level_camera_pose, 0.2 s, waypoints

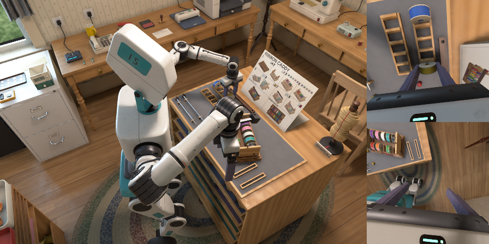R 98 796 515, 0 100 0, 11 0 -99, 128. L 226 1165 1227, 0 100 1, 88 0 47, 55. Base. Camera 1212, -4 75 66, 100 6 0
R525699379500600500511500401128 L557791557500600501588500547055 B500500500

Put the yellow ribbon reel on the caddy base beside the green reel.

L557779555500600501588499547044
